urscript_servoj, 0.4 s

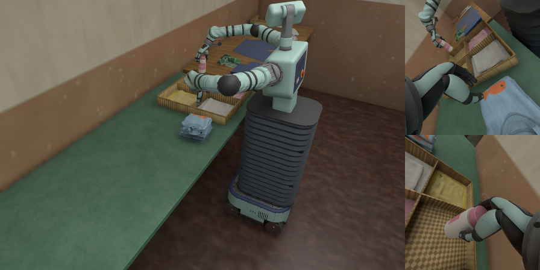R joints 86 55 -79 67 135 -62 -23, 624 -184 206, -1 0 -100, 49 87 0, 46, tips 13 12 104, 17 71 105, 4 70 105. L joints 60 102 -66 121 141 -53 -42, 382 303 198, 0 0 -100, -30 95 0, 25, tips 13 -21 104, 17 -58 105, 4 -58 105. Torso joints 256. Base. Camera -282 1533 1016, 37 -71 -60, -88 -47 2
servoj([1.5057, 0.9531, -1.3719, 1.1656, 2.3586, -1.0765, -0.4017]) # right
rq_move(111) # right
set_thumb([0.013, 0.012, 0.104]) # right
set_index([0.017, 0.071, 0.105]) # right
set_middle([0.004, 0.070, 0.105]) # right
servoj([1.0506, 1.7830, -1.1548, 2.1067, 2.4556, -0.9188, -0.7255]) # left
rq_move(176) # left
set_thumb([0.013, -0.021, 0.104]) # left
set_index([0.017, -0.058, 0.105]) # left
set_middle([0.004, -0.058, 0.105]) # left
set_torso([0.256])
set_base([0.000, 0.000, 0.0000])

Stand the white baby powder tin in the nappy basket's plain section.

servoj([1.4307, 0.8948, -1.3512, 1.0884, 2.3250, -1.0331, -0.4781]) # right
rq_move(158) # right
set_thumb([0.014, 0.029, 0.102]) # right
set_index([0.017, 0.059, 0.104]) # right
set_middle([0.003, 0.064, 0.104]) # right
servoj([1.0501, 1.7839, -1.1548, 2.1072, 2.4567, -0.9184, -0.7269]) # left
rq_move(177) # left
set_thumb([0.012, -0.020, 0.104]) # left
set_index([0.018, -0.059, 0.105]) # left
